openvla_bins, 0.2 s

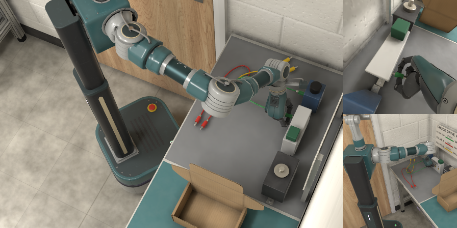R 430 9 1976, 51 32 80, -41 91 -10, 2, tips 18 34 106, 24 58 109, 7 46 62, -10 44 56, -22 42 51. Base. Camera 1845, -10 -44 -89

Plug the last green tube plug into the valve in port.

128 128 128 128 128 128 0 129 131 126 129 125 125 128 128 128 128 128 128 128 128 128 128 128 128
